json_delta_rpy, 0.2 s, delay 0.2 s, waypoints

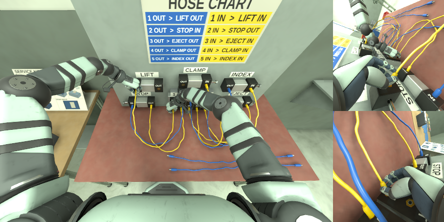R 617 -44 866, 30 -21 -93, -8 97 -24, 7, tips 14 30 104, 21 50 106, 5 49 105, -8 37 47. L 612 173 1055, 25 -2 -97, 9 100 0, 6, tips 15 -27 104, 23 -45 106, 2 -44 104, -8 -36 47. Base. Head 0 54. Camera 125 1 1548, 58 0 -81, 0 -100 0

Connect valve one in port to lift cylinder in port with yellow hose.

{"right": {"position": {"x": 7.9, "y": -1.4, "z": 2.1}, "rotation": {"roll": 0.0, "pitch": -1.7, "yaw": 0.0}, "grip": 0.00, "thumb": {"thumb_x": -0.2, "thumb_y": 26.0, "thumb_z": -12.0}, "index": {"index_x": -3.6, "index_y": -15.2, "index_z": -6.4}, "middle": {"middle_x": -0.5, "middle_y": -12.2, "middle_z": -6.4}, "ring": {"ring_x": 0.0, "ring_y": 0.0, "ring_z": -0.1}}, "left": {"position": {"x": 6.7, "y": 1.8, "z": -0.6}, "rotation": {"roll": 0.0, "pitch": -0.5, "yaw": 0.2}, "grip": 0.00, "thumb": {"thumb_x": 1.2, "thumb_y": -29.2, "thumb_z": -13.3}, "index": {"index_x": -6.7, "index_y": 14.1, "index_z": -6.4}, "middle": {"middle_x": 2.9, "middle_y": 12.2, "middle_z": -6.9}, "ring": {"ring_x": 0.0, "ring_y": 0.9, "ring_z": 0.5}}, "base": {"forward": 0.0, "left": -0.1, "turn_left": 0.0}}
